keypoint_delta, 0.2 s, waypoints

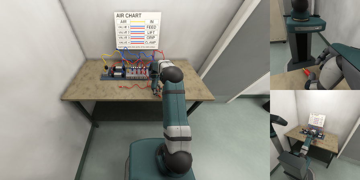R 202 591 480, 47 82 -33, -61 3 -79, 15, tips 17 26 106, 17 68 108, 6 43 74. Base. Head 0 49. Camera 1473, 0 75 66, 100 0 0

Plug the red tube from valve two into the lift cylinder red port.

R504512500502499499496499492t500500500i500500500 B500500500 E500500
